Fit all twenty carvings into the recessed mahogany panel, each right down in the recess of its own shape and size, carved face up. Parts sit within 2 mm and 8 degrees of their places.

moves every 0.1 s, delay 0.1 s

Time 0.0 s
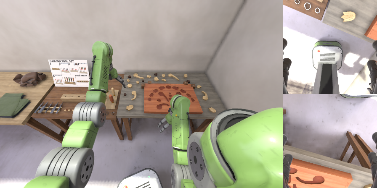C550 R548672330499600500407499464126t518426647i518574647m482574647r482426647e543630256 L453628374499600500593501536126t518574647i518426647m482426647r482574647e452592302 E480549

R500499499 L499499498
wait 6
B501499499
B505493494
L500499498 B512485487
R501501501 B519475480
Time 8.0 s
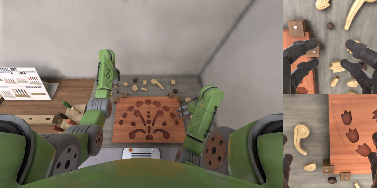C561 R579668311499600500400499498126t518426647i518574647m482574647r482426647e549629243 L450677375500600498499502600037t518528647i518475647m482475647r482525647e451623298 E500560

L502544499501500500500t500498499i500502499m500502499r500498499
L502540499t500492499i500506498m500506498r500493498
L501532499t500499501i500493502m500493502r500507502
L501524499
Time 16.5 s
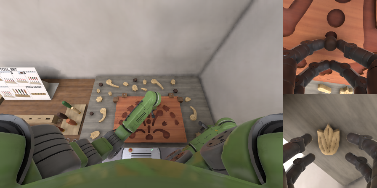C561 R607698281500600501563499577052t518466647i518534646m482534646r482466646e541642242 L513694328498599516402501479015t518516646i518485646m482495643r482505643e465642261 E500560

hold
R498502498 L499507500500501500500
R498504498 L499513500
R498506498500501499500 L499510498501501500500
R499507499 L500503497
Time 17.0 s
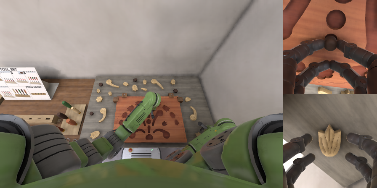C561 R607700281501600500564499577052t518466647i518534646m482534646r482466646e541642242 L513697328498599516402501480015t518516646i518485646m482495643r482505643e464642260 E500560

R498508498 L500500496
R499507498 L500501497499500500500
R500506499 L500502499495500499500
R500506500 L499503501492500498500
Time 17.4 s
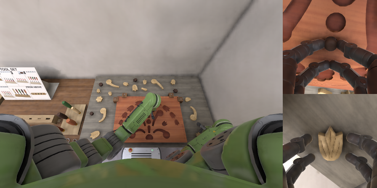C561 R607703281501600500564499577052t518466647i518534646m482534646r482466646e541643242 L513698328498599514402501480015t518516646i518485646m482495643r482505643e465642261 E500560

R499505500 L499503502490500498500
R498503499 L500503502490500498500
L500502501492500498500
L499502501
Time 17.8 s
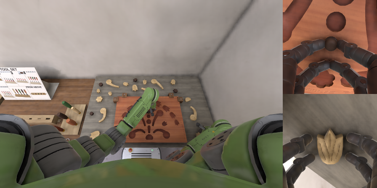C561 R606705281501600500564499577052t518466647i518534646m482534646r482466646e540643241 L513699328501600500402501480015t518516646i518486646m482495643r482505643e467640266 E500560

R500499499
L500501500500499500500
hold
Lt500482492i500523489
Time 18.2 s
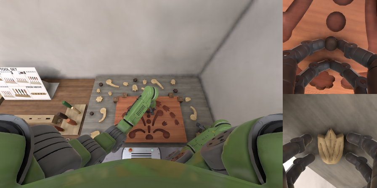C561 R606705281501600501564499577052t518466647i518534646m482534646r482466646e540643242 L513699329502600499402501479014t518516646i518486646m482495643r482505643e468640268 E500560

Rt500503500i500498500m500498500r500502500 Lt500487495i500518493m500511495r500489495
Rt500508500i500492500m500492500r500508500 L500500499t500495498i500506498m500504498r500496498
R501499500t500512500i500488500m500488500r500512500 Lt500501500i500499500m500499500r500501500
Rt500512500i500488500m500488500r500512500 Lt500501500i500499500m500499500r500501500
Rt500503499i500497499m500497499r500503499 Lt500502500i500498500m500498500r500501500
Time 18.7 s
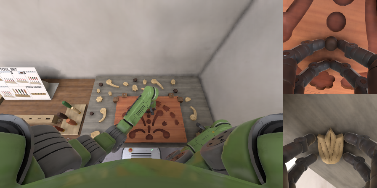C561 R607705281501600500564499577037t518474647i518527647m482526646r482475646e541643241 L513699329502600499402501479017t518518646i518485646m482493643r482507643e467640267 E500560

Rt500508497i500488496m500491497r500509497 L499499499t500502500i500498500m500498500r500502500
R499498500t500515494i500478492m500481493r500518493 L498498499500501500500t500506500i500494500m500492501r500508501
R497493502500497500500t500517494i500475491m500478492r500521492 L496495501500503500500t500511500i500488500m500484502r500517502
R494487504500492500500t500514495i500480493m500483494r500516494 L492491502501505500500t500508500i500490500m500484502r500517502
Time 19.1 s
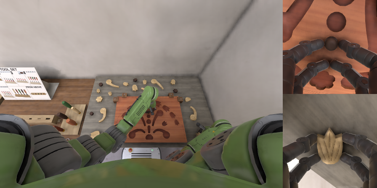C561 R607704281501600500564499577034t519475646i518526646m482523646r482477645e541643241 L513698328502600499402501481025t518522646i518481646m482488644r482511644e467640267 E500560

R486480510500481500500t500511496i500484495m500488496r500512496 L483488506501512500500t500503500m500488502r500513502
R479475517501470500500 L474487510500520500500m500493501
R472476523500460501500t500512496i500482494m500486495r500513496 L465490514500527500500m500496501
R469480527500453501500t500514496i500480494m500484495r500516495 L461495516501530500500
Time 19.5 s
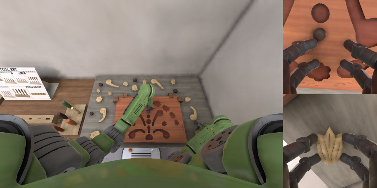C561 R600696287501600501535498594035t519475646i518525646m482523646r482477645e540641239 L505694332502600499400502502039t518528646i518473646m482474646r482526646e464640267 E500560

R468487528500450500500t500516495i500477492m500481493r500518494 L459498516501532501500r500501500
R467493528500449500500i500476491m500480493r500519493 L460499515501532501500
R467498528500449501500 L460500514500532501500
R468500528500450501500 L461500515500532501500
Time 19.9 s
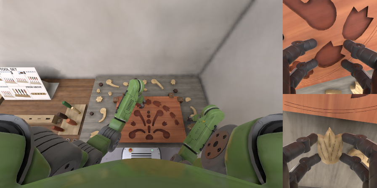C561 R587691299501600501464500593034t519475646i518525646m482523645r482478645e544640237 L488693339501600499411502546039t518528646i518472646m482473646r482527646e460639267 E500560

R468501528500450501500 L460500515500532501500
R469500529500450501500 L460500515501532500500
R469499529499449500500 L459500515501532500500
R469499528498449499500 L459499515500532501500
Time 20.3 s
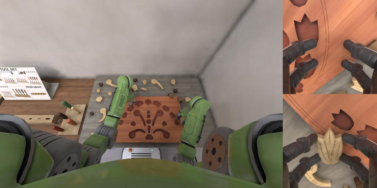C561 R574692311500600499411501546034t519475646i518525646m482522645r482478645e548640241 L472693345501600499442502581039t518528646i518472646m482473646r482527646e456638270 E500560

R468500527497450499500 L459498516500532501500
R468500528496451500500 L460499516501533501500
R468499527495451500500 L460499516501533501500
R470499525495454500500 L460499515500533500500
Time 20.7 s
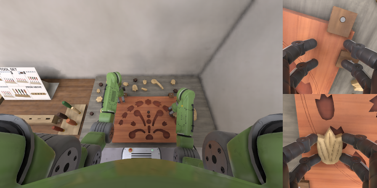C561 R560692323504600495403503475034t519475646i518525646m482522645r482478645e551638251 L455693352500600498485501599039t518528646i518472646m482473646r482527646e452635275 E500560

R475499520496462501500 L459499516500533500500
R481499516497471501500 L458500516501533501500
R489500510498482501500 L458500516501534501500
R495500505499491500500 L458499517501534500500
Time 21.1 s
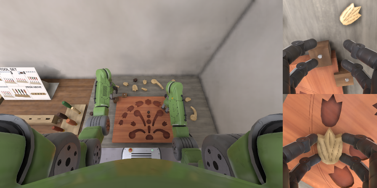C561 R551692331508599491428500430034t519475646i518525646m482522645r482478645e550636259 L437694358499600499533502595039t518528646i518472646m482473646r482527646e446632283 E500560

R499500501500497500500t500514495i500480493m500484494r500515495 L457499517501534500500
Rt500511497i500484495m500488497r500512497 L456500516501535501500
L456504515501535501500
L458508514501533501500
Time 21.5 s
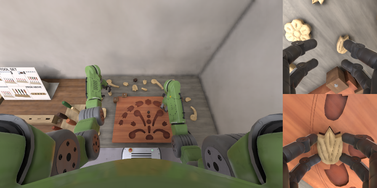C561 R550692332508599491432499427034t519475646i518525646m482523646r482477646e550636260 L419694366499600499574501567039t518528646i518472646m482473646r482527646e438625292 E500560

Rm500488496 L466512511501528500500
L474513509501522500500
L484510505501513501500
L492505502501506501500
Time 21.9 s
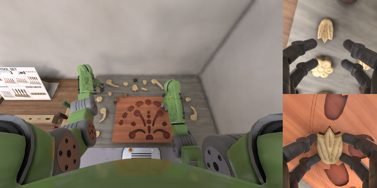C561 R550692332508599491432499427035t519475646i518525646m482523646r482477646e550636259 L405699370499600500594501535039t518528646i518472646m482473646r482527646e431620299 E500560

L499502500
L500499500500501501500
L501499499
hold
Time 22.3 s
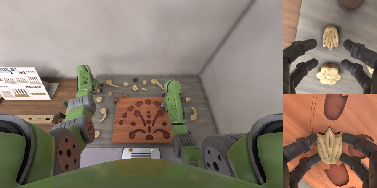C561 R550692332508599491432499427035t519475646i518525646m482523646r482477646e550636260 L404700371498600500595502532039t518528646i518472646m482473646r482527646e431619301 E500560

hold
hold
hold
R501500499 L502499498
hold
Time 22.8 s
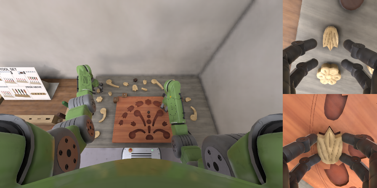C561 R550692332508599491432499427035t519475646i518525646m482523646r482477646e550636260 L404701370498600500595502532039t518528646i518472646m482473646r482527646e431619300 E500560

hold
R501499499
hold
R500504499500499500500 L500500499
R500511499 L500502499
R500513499500499501500 L501504498
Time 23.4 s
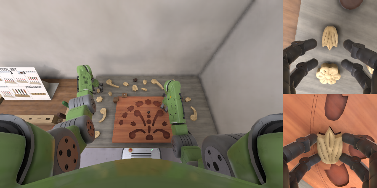C561 R550693332508599491432499427035t519475646i518525646m482523646r482477646e550637260 L404701371498600500595502532039t518528646i518472646m482473646r482527646e431619300 E500560

R499508500 L501505499501501499500
R499503501 L501506499
R498500501 L500506499
R499500500502500501500 L500506499
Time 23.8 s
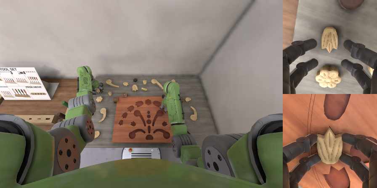C561 R550696333507599491433499426035t519475646i518525646m482523646r482477646e550638260 L404704370499600500595501531039t518528646i518472646m482473646r482527646e430619301 E500560

R500501499504500503500 L500505500
R501502498505500505500t499514495i501481493m501486495r501515495 L501504500
R502502498506500506500t499515495i501479493m501483494r501517494 L501503499
R502501498505500506500t499514496i501481494m501486496r501515495 L500501500
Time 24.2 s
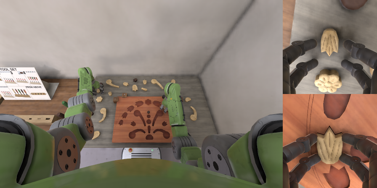C561 R549697333503600496433499426034t519475646i518525646m482522646r482477646e550639256 L404706371499600500595501531039t518528646i518472646m482473646r482527646e430619302 E500560

R502501498t500512496i501484495m501489496r501512496
R502501498502500501500i501484495m501489496r501512496
Ri501482494m501487496r501513496
Rt499514495i501480493m501484495r501516495
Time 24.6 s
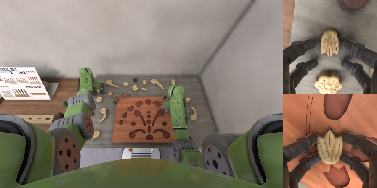C561 R550697332498600501433499426034t519475646i518525646m482523645r482477646e551639254 L404707371499600500595501531039t518528646i518472646m482473646r482527646e430618302 E500560

Rt499516495i501477492m501482494r501518494
Rt499517494i501476492m501481493r501519493
Rt500509498i501488497m501490497r501510497 L501498498t500495500i500505500m500505500r500495500
R501500499t501500500i500500501m500500501r500499500 L502498497500500501500t500489500i500511500m500511500r500489500
Rt500499500i500501500m500501500 Lt500489500i500511500m500512500r500488500
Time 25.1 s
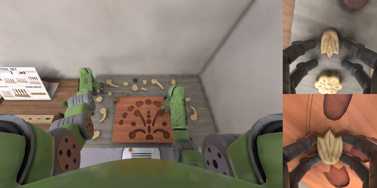C561 R550697332498600501433499426035t518475646i518525646m482523645r482477646e551639254 L404706371499600500595501531035t518525646i518474646m482475647r482525646e430619302 E500560

R501500499t500498500i500502500m500502500r500498500 Lt500498499i500504499m500504499r500496499
R501500499t500498500i500502500m500502500r500498500 Lt500494497i500511496m500509496r500491496
R501499499t500498500i500503500m500503500r500498500 Lt500487494i500520491m500516492r500484492
R501496499t500497500i500504500m500503500r500497500 L501496498t500483493i500523490m500520491r500480491
